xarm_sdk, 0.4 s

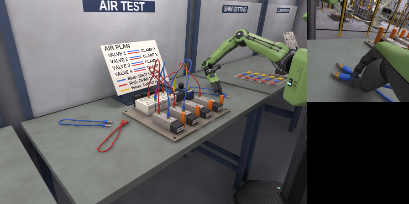R 365 -370 871, -34 23 -91, 4 97 23, 0, tips 20 39 125, 22 57 126, 6 32 89, -10 43 110. Base. Camera 696 978 1361, 8 -92 -39, -100 -9 0
arm.set_servo_cartesian([365.4, -369.9, 871.0, 165.8, -19.6, -177.3])
arm.set_gripper_position(0)
arm.move_thumb(20.2, 38.7, 124.9)
arm.move_index(21.5, 57.3, 125.8)
arm.move_middle(5.5, 32.0, 89.4)
arm.move_ring(-9.8, 43.0, 110.4)
base.move(0.0, 0.0, 0.0)

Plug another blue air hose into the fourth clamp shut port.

arm.set_servo_cartesian([366.0, -369.6, 904.2, 165.7, -19.7, -177.3])
arm.move_thumb(20.4, 42.4, 124.0)
arm.move_index(21.1, 51.8, 123.7)
arm.move_middle(5.6, 33.2, 91.3)
arm.move_ring(-10.2, 40.9, 108.8)
